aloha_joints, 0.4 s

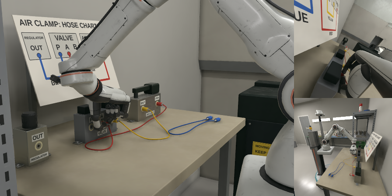R joints 4 36 97 -83 78 117, 644 -240 43, 11 -29 -95, -24 -94 26, 3, tips 23 48 154, 26 80 156, 9 64 89, -15 61 80, -31 59 72. Torso joints 497. Base. Camera 146 676 338, 35 -92 -19, -93 -36 0
[0.064, 0.620, 1.695, -1.447, 1.360, 2.040, 0.02, 0.023, 0.048, 0.154, 0.026, 0.080, 0.156, 0.009, 0.064, 0.089, -0.015, 0.061, 0.080, -0.031, 0.059, 0.072, 0.497, 0.000, 0.000, 0.000]

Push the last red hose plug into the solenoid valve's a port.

[0.063, 0.618, 1.699, -1.447, 1.360, 2.044, 0.13, 0.023, 0.038, 0.155, 0.024, 0.095, 0.156, 0.009, 0.063, 0.097, -0.015, 0.061, 0.085, -0.031, 0.058, 0.076, 0.497, 0.000, 0.000, 0.000]
